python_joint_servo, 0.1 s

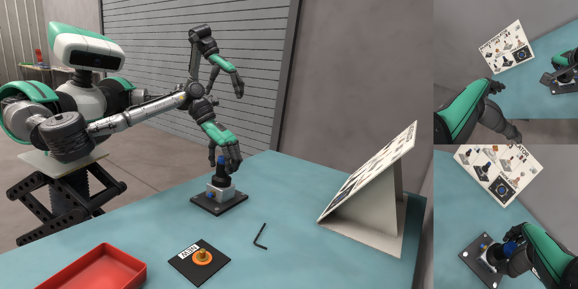R joints 102 25 -70 79 52 -89 58, 675 -93 114, 0 0 -100, 98 -17 0, 48, tips 15 15 125, 21 78 126, 4 79 126, -13 79 122, -28 81 109. L joints 105 19 -39 82 47 -115 37, 598 118 296, 0 0 -100, -100 0 0, 96, tips 15 12 123, 21 -106 124, 4 -106 125, -13 -107 122, -28 -104 102. Torso joints 154. Camera 849 -761 399, -27 91 -31, 95 31 7
right.servo_j([1.780, 0.442, -1.228, 1.380, 0.910, -1.554, 1.007])
right.gripper.move(0.048)
right.move_thumb(0.015, 0.015, 0.125)
right.move_index(0.021, 0.078, 0.126)
right.move_middle(0.004, 0.079, 0.126)
right.move_ring(-0.013, 0.079, 0.122)
right.move_little(-0.028, 0.081, 0.109)
left.servo_j([1.839, 0.336, -0.684, 1.432, 0.821, -2.011, 0.647])
left.gripper.move(0.096)
left.move_thumb(0.015, 0.012, 0.123)
left.move_index(0.021, -0.106, 0.124)
left.move_middle(0.004, -0.106, 0.125)
left.move_ring(-0.013, -0.107, 0.122)
left.move_little(-0.028, -0.104, 0.102)
torso.move(0.154)

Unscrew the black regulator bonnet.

right.servo_j([1.800, 0.398, -1.251, 1.345, 0.871, -1.633, 1.150])
right.move_thumb(0.015, 0.016, 0.125)
right.move_index(0.021, 0.079, 0.126)
left.servo_j([1.840, 0.336, -0.684, 1.432, 0.821, -2.011, 0.647])
